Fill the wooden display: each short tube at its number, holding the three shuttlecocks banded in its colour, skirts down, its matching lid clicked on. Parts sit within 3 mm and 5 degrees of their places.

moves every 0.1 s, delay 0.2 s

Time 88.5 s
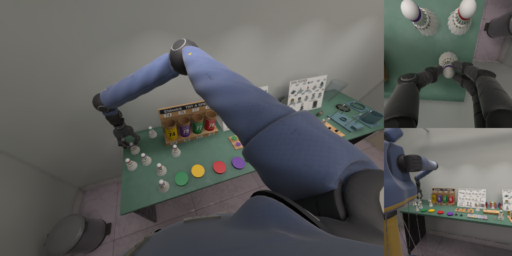C548 R393683378500600500404500471019t500478677i515518678m485521678e490547380

R499472498e501482499
R500466499
R500457499
R499448500
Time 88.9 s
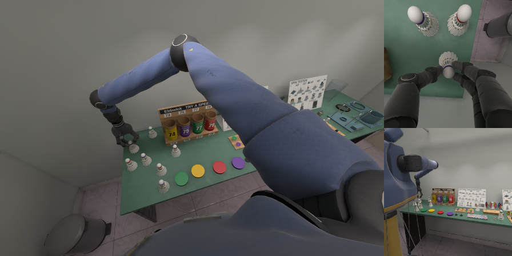C548 R393674378500600501404500470019t500478677i515518678m485521679e492539380

R499444499t500505499i500497499e505466497
R501445498e505465496
R506444501t500505498e511466497
R514446505t500504498e518468500
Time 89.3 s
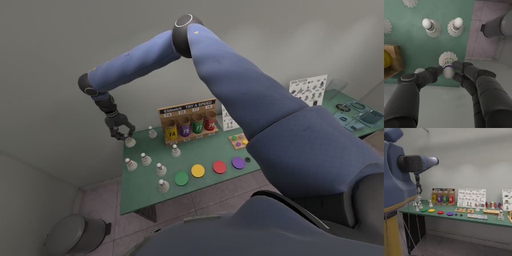C548 R393651378499600501404500470018t500479677i515518678m485521679e495526380

R526454509e528472503
R537464513e534467502
R545478516e539469502
R549486518e543477505
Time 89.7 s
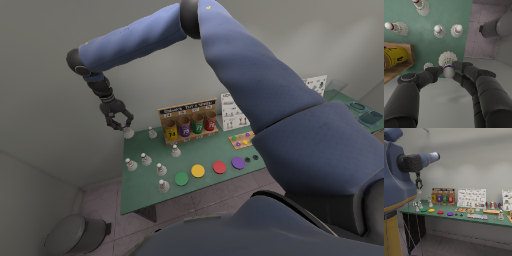C548 R401633381499600501404500471018t500479676i515518678m485521679e507511380

R551495518e546491509
R550497519e546497509
R551498520e546498507
R553498519e548498506
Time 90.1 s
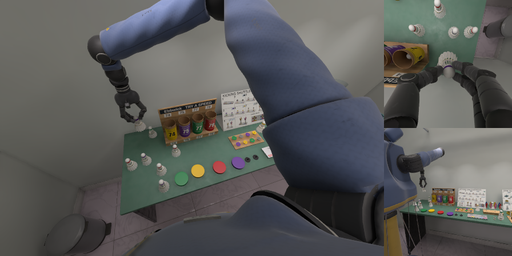C548 R421629388499600501404499470018t500479676i515518678m485521679e526504383

R553498517e548499504
R551497515e546499502
R551499517e545501500
R550498518e544501499
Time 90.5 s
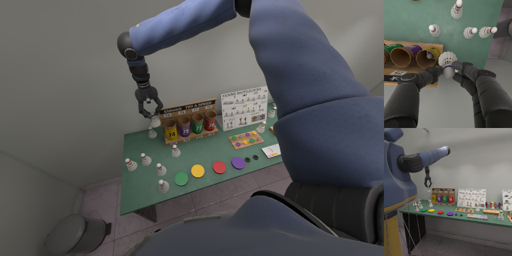C548 R446628397499600500404499471018t500479676i515518678m485521679e547503384

R550499520e544502498
R550498520e543501497
R544499517e537502496
R538499513
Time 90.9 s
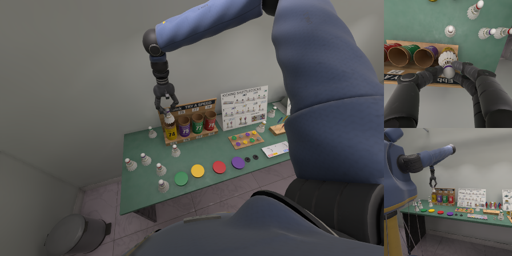C548 R464628404499600500404499470018t500479676i515518678m485521679e567502382

R528502510e525512499
R520503507e519514501
R512508504e510512502
R507510501
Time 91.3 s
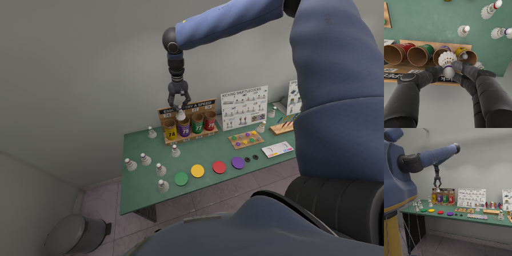C548 R480629410499600500404499470018t500479676i515518678m485521679e578505381

R503510499
R500507499
R499504499
hold
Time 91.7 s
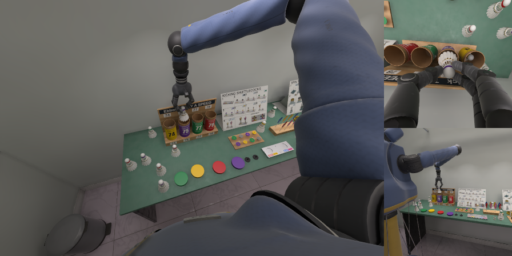C548 R482633411500600500404500470018t500479676i515518678m485521679e580508381

hold
R499498498
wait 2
R499501498
R499504498t500503499i500498499
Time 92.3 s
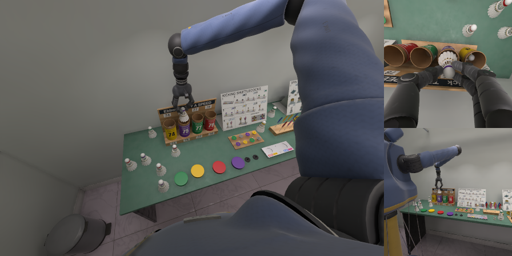C548 R482634411500600500404500471018t500479676i515518678m485521679e579508382

R499508497
R499510498t500502500
R499513498i500499500m500497499
R499514499
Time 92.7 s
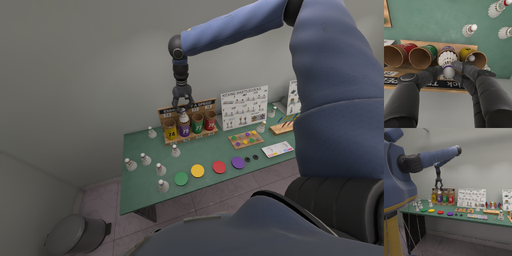C548 R482637411500600500404500470019t500478677i515518678m485521679e579510383

R499517498e496510504
R499518498
R499518498
R500518498t500502499
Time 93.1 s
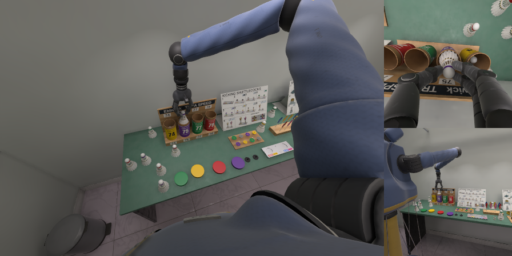C548 R482644410500600500404500470019t500478677i515518678m485521679e577514384

R500516498
R499512499
R499509500
R499507499m500498499
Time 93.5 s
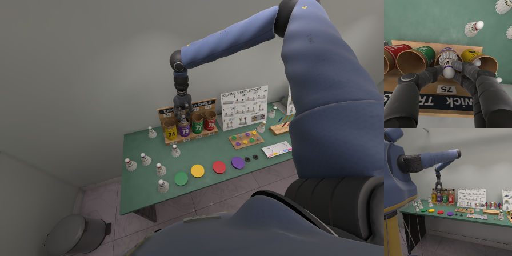C548 R482651410500600500404500470019t500478677i515518678m485521679e577519385

R499505498
R500503498
hold
hold
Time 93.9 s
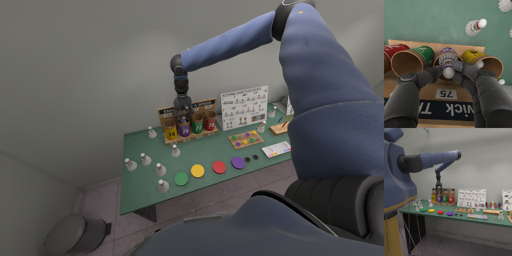C548 R482654410500600500404500471019t500478677i515518678m485521678e576521386

hold
Rt500501500i500499500m500499500
Rt500499500i500499500m500499500
Rt500498500i500502500m500502500
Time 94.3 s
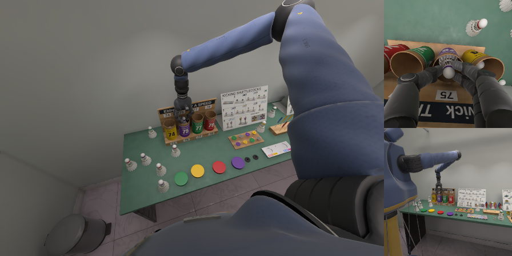C548 R482655410500600500404500471019t500478677i515518678m485521678e577521386

Rt500497500i500503500m500503500
Rt500496500i500505500m500505500
Rt500497500i500506500
Rm500502500
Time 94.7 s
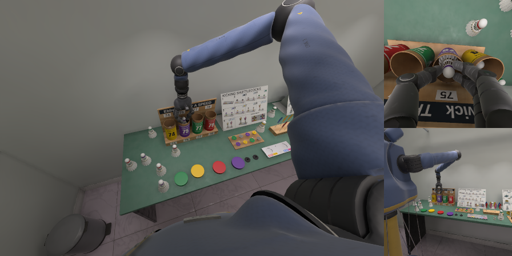C548 R482655410500600500404500470026t500474677i515522678m485524679e577521386

hold
hold
hold
R498490498
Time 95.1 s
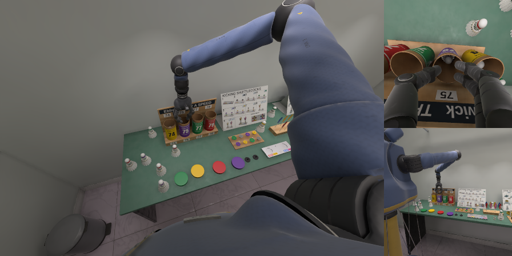C548 R482655410500600500404500470030t500473677i515525678m485526679e577521386

R497482496e499490498
R489480491e494488498
R481485483t500497500i500503500m500503500e486493501
R470493475t500493500i500508500m500507500e477500504
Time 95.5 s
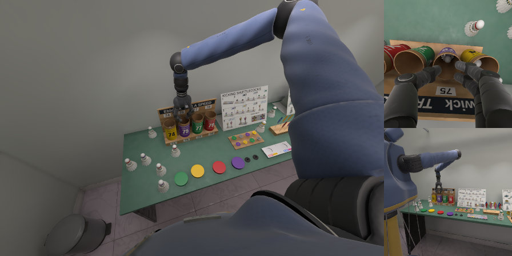C548 R480650409500600500404500471030t500473677i515525678m485526679e576517385

R464501469e470504506
R461507466e465508506
R460506465e464507506
R462506464e464508505
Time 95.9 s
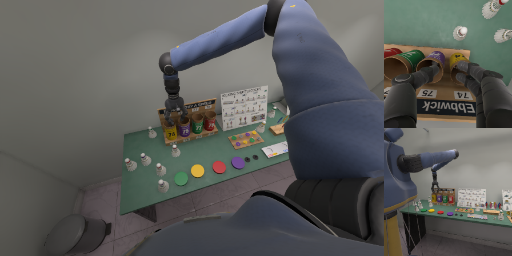C548 R464649396500600501404500471043t500466677i515533678m485532679e564517387

R462506465e463508504
R460506465e461509503
R459504465e459509501
R458505464e458509500
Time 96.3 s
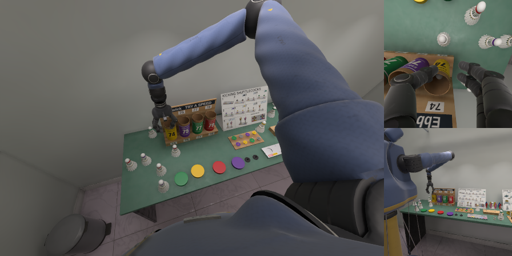C548 R448653382500600500404500471044t500466677i515533679m485532679e548520389

R459505464e458510498
R460506465e457510497
R461510466e457513496
R461515467e457517496
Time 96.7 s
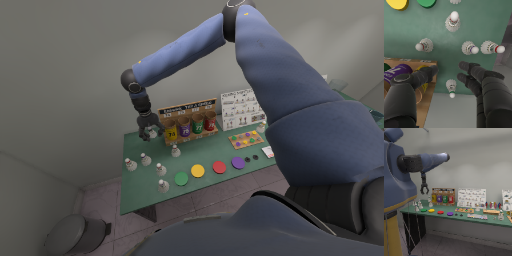C548 R434655370500600500404501471044t500466677i515533679m485533679e529522388

R465523470e459523495
R474530477e469526497
R484535485e479529499
R493532492e489526501
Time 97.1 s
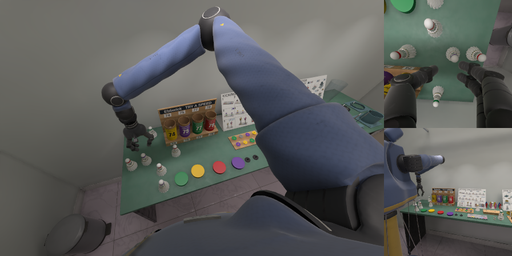C548 R419667358501600500404501471044t500466677i515533679m485533679e512530387

R498527496e495522501
R500521498e497517501
R500516499
R499511499
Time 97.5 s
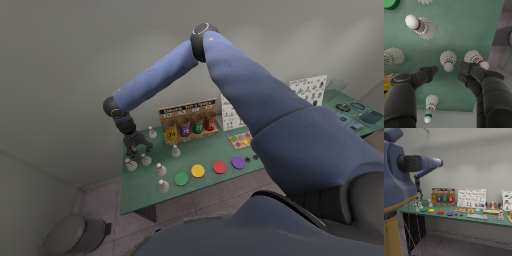C548 R418678357500600500404500470044t500466677i515533679m485533679e508539386

R499511498
R499508500
R500506500
hold
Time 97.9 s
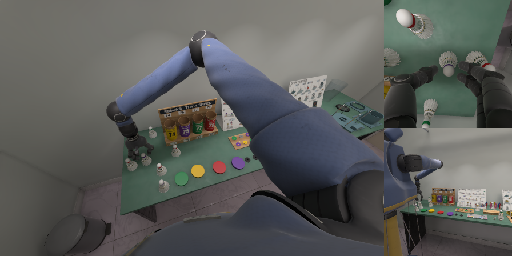C548 R418682357500600500404500471044t500466677i515533679m485533679e507543387

R500500498
hold
hold
hold
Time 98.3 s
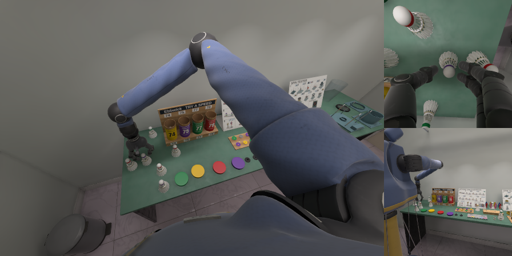C548 R418683357500600500404500471044t500466677i515533679m485533679e507544387

Rt500506500i500494500m500494500
hold
Rt500506500i500494500m500494500
Rt500506500i500494500m500494500
Rt500506500i500494500m500494500
Rt500506500i500494500m500494500
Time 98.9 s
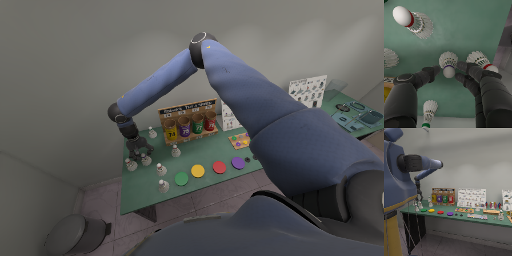C548 R418683357500600500404500471032t500472677i515527678m485527679e507544387

Rt500506500i500494500m500494500
Rt500506500i500494500m500494500
Rt500501499i500494499m500499499
Rt500503499i500498499m500497499
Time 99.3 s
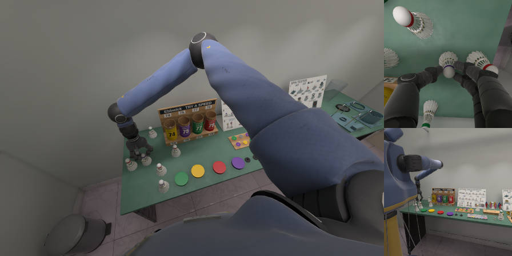C548 R418683357500600500404500471019t500479677i515520679m485521679e507544387

Rt500505498i500498499m500495498
hold
hold
hold
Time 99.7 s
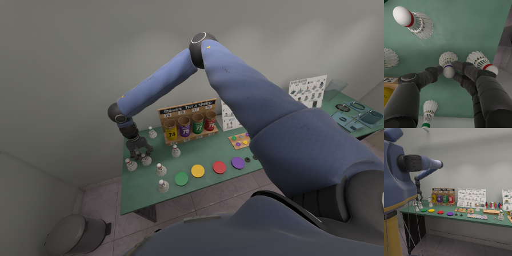C548 R418683357500600500404500471019t500479677i515519678m485521679e507544387

R500490499
R500480500
R500470500e506480500
R500464500e506475499
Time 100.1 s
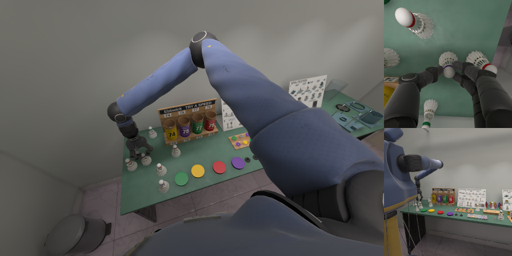C548 R418678357500600500404500470018t500479677i515519678m485521679e508542387

R499454500e507470498
R498448499e508467497
R497444499e508465495
R499445499e509465495
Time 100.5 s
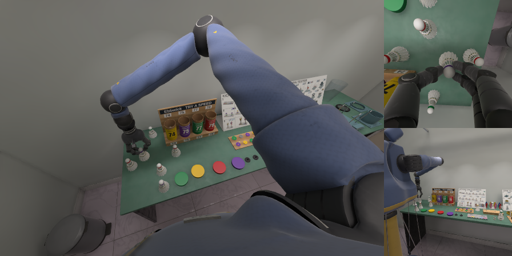C548 R418662357499600501404500470018t500479677i515519678m485521679e511529386

R504446503e515467496
R511448508e522468497
R522456516e532473499
R529464524e539478500
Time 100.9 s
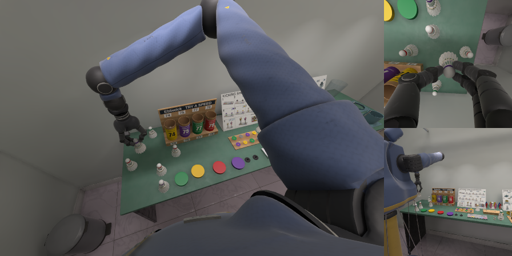C548 R420639359499600501404500470018t500479677i515519678m485521679e518514384

R536477531e544486503
R540487534e545493504
R541494534e545498504
R541498532e544501503
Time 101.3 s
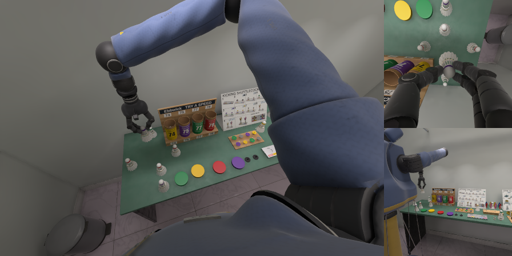C548 R434629371499600500404499470018t500479677i515519678m485521679e536506385

R540499533e542502501
R539499535e540502500
R540499535e540502499
R542497535e540501498
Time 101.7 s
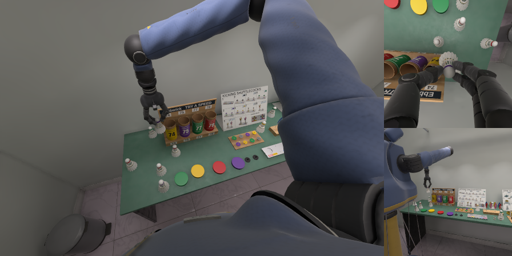C548 R452628385499600500404499470018t500479677i515519678m485521679e554506385

R543497534e540502496
R543497535e538503495
R537497531e532503496
R530498526e524503497
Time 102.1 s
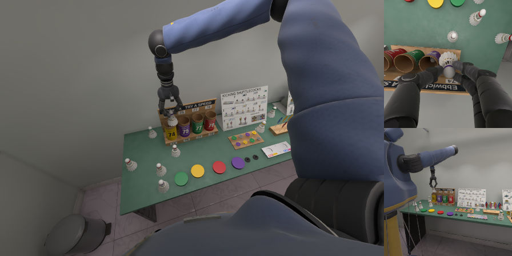C548 R470627400499600500404499470018t500479677i515519678m485521679e571506383

R522502519e516504498
R516506514
R511508508
R506511503
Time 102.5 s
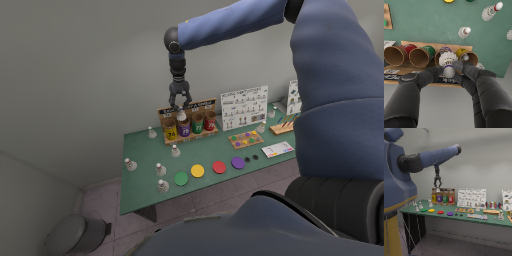C548 R480629410500600500404499470018t500479677i515519678m485521679e579507381

R502511500
R500509499
hold
hold
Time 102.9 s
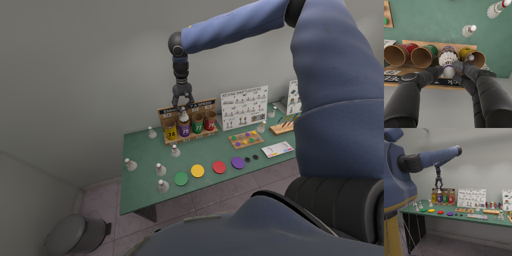C548 R482634411500600500404500470018t500479677i515519678m485521679e580510382

hold
hold
R500501497501500500500
R500504495502500501500
R500506495
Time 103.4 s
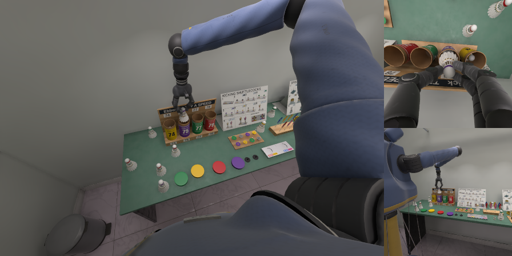C548 R482634411500600501404500470018t500479677i515519678m485521679e581511382

R499508496501500501500
R499512498
R499515499
R499518499e497510504
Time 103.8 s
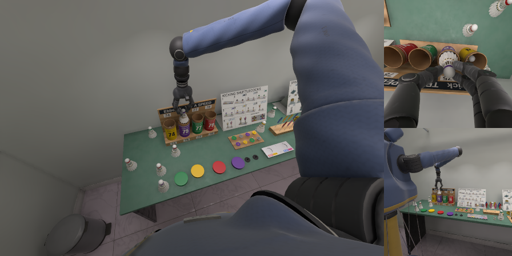C548 R482637410499600502404499470018t500479677i515519678m485521679e582513383

R499519499
R499519499
R499518498
R499514499
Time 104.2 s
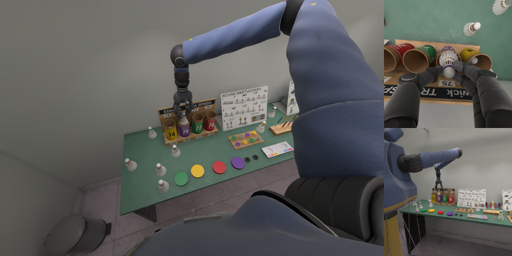C548 R482647410499600502404499470018t500479677i515519678m485521679e580518384

R500512499
R500509498
R499507498
R499504498
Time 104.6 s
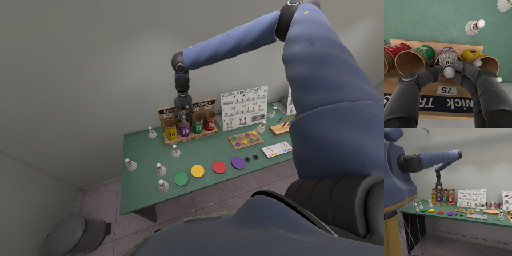C548 R482652410499600502404499470018t500479677i515519678m485521679e580522386

R499503498
hold
R500500499
hold
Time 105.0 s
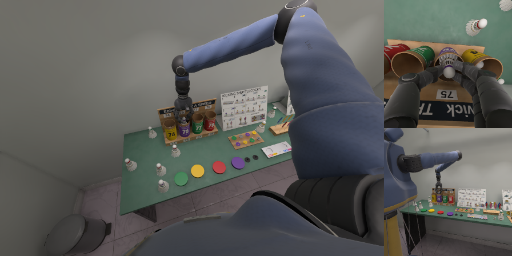C548 R482655410499600502404499470018t500479677i515519678m485521679e579523386

hold
Rt500503499m500497499
Rt500501500i500499500m500499500
Rt500499500i500501500m500501500
Rt500498500i500502500m500502500
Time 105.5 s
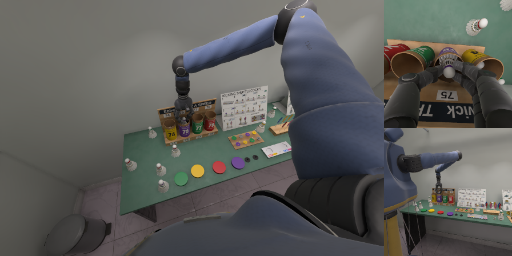C548 R482655410498600502404499470019t500479677i515519678m485521679e580523386

Rt500496500i500504500m500504500
Rt500495500i500505500m500505500
Rm500503500
Rt500498499m500501499
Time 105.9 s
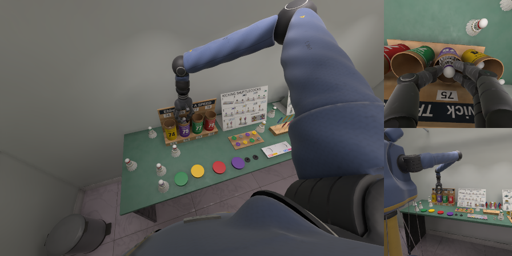C548 R482655410498600502404499470026t500475677i515523679m485525679e580523386

hold
Rm500499499
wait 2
R499490497
R498482495e501489497
R495480486
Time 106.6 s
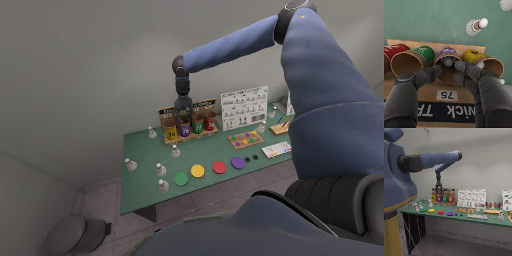C548 R482655410498600502404499470029t500473676i515525679m485525678e580522386

R491484475t500496500i500504499m500504500
R487493461t500492500i500508499m500508500
R484501451e487501503
R483506447i500505500
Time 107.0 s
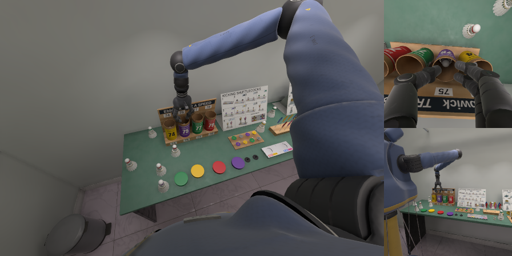C548 R480648403498600503404499470032t500472676i515526678m485526678e579518385

R483505447
R484504449499500499500
R485504448e477504504
R485505449e475503504
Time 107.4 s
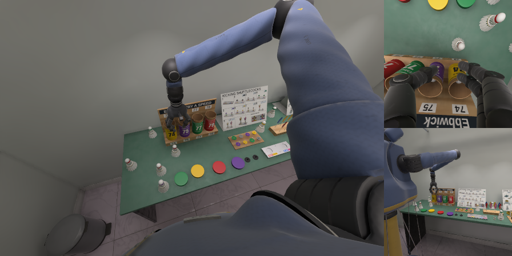C548 R472650379499600503404500470045t500465676i515532678m485533678e570519387

R484505449499500500500e474505504
R483505447e470506505
R483505446498500500500e466508504
R484505446e463508503
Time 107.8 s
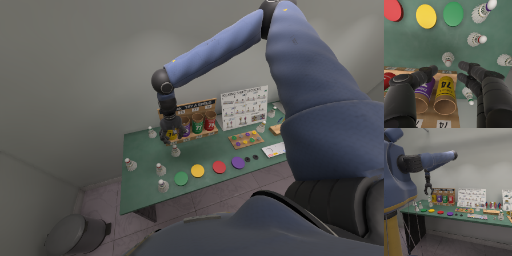C548 R466653358499600502404500471045t500465676i515532678m485533678e557520389

R484506446e460509501
R484506448499500500500
R484507448
R486513449
